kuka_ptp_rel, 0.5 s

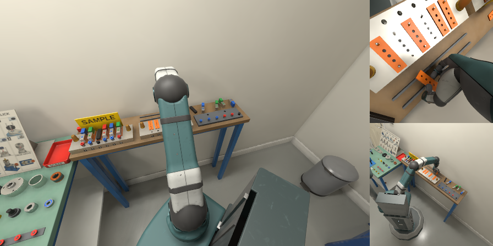R joints 41 34 82 54 -102, 483 -410 32, -19 -61 -77, 46 63 -62, 10, tips 17 29 107, 19 63 108, 6 45 63. Torso joints 544. Base. Head -53 44. Camera -11 107 600, 43 -57 -69, -80 -60 0

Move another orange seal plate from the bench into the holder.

PTP_REL {A1 0.06, A2 -1.09, A3 2.79, A4 -4.33, A5 3.38}
GRIP(0.0)
